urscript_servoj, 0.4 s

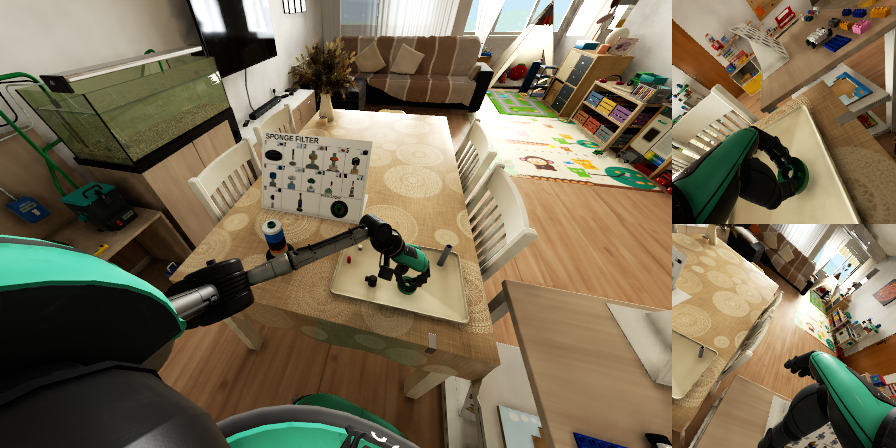R joints 8 111 18 112 101 -69 29, 444 -352 476, 0 0 -100, 100 0 0, 96, tips 15 -12 123, 21 106 124, 4 106 125, -13 107 122, -28 104 102. L joints 38 21 -50 84 59 -59 -34, 476 -13 56, 1 -2 -100, -32 95 -3, 20, tips 15 -30 124, 24 -64 125, 6 -65 125, -10 -42 59, -22 -41 53. Torso joints 315. Base. Head 23 42. Camera 102 32 614, 64 29 -71, 39 -92 -2
servoj([0.1444, 1.9314, 0.3057, 1.9612, 1.7579, -1.1999, 0.5074]) # right
rq_move(0) # right
set_thumb([0.015, -0.012, 0.123]) # right
set_index([0.021, 0.106, 0.124]) # right
set_middle([0.004, 0.106, 0.125]) # right
set_ring([-0.013, 0.107, 0.122]) # right
set_little([-0.028, 0.104, 0.102]) # right
servoj([0.6582, 0.3667, -0.8810, 1.4616, 1.0299, -1.0368, -0.5913]) # left
rq_move(203) # left
set_thumb([0.015, -0.030, 0.124]) # left
set_index([0.024, -0.064, 0.125]) # left
set_middle([0.006, -0.065, 0.125]) # left
set_ring([-0.010, -0.042, 0.059]) # left
set_little([-0.022, -0.041, 0.053]) # left
set_torso([0.315])
set_base([0.000, 0.000, 0.0000])
set_head([0.4007, 0.7332])

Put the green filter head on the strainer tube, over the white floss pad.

servoj([0.1452, 1.9313, 0.3056, 1.9621, 1.7575, -1.2002, 0.5080]) # right
servoj([0.6554, 0.4605, -0.8267, 1.6597, 0.9762, -1.1195, -0.3867]) # left
rq_move(243) # left
set_thumb([0.016, -0.037, 0.122]) # left
set_index([0.023, -0.060, 0.125]) # left
set_middle([0.006, -0.063, 0.124]) # left
set_ring([-0.011, -0.043, 0.058]) # left
set_little([-0.021, -0.041, 0.053]) # left
set_head([0.3996, 0.7328])
